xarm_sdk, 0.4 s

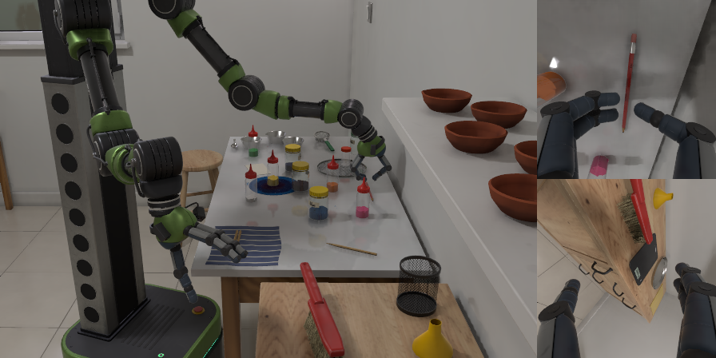R 620 -628 186, 74 -16 -66, 66 -1 75, 126, tips 0 -75 146, 12 74 147, -12 74 147. L 730 290 39, 0 -1 -100, 94 33 -1, 17, tips 0 18 130, 12 -16 131, -12 -17 131. Base. Camera 1032 -1418 728, -33 87 -37, 94 35 -1
right.set_servo_cartesian([619.6, -627.6, 186.5, 131.3, 5.5, 82.8])
right.set_gripper_position(850)
right.move_thumb(0.0, -74.9, 145.6)
right.move_index(11.5, 73.7, 146.7)
right.move_middle(-11.5, 73.7, 146.7)
left.set_servo_cartesian([730.5, 289.7, 38.9, -179.6, 0.2, 109.5])
left.set_gripper_position(117)
left.move_thumb(0.0, 17.9, 129.7)
left.move_index(11.5, -16.4, 131.2)
left.move_middle(-11.5, -16.7, 131.0)
base.move(0.0, 0.0, 0.0)

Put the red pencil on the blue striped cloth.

right.set_servo_cartesian([619.5, -627.7, 186.6, 131.3, 5.5, 82.8])
right.move_middle(-11.5, 73.6, 146.8)
left.set_servo_cartesian([731.0, 290.3, 29.1, -179.8, 0.2, 109.5])
left.set_gripper_position(116)
left.move_thumb(0.0, 17.9, 129.6)
left.move_index(11.5, -16.5, 131.1)
left.move_middle(-11.5, -16.2, 130.9)
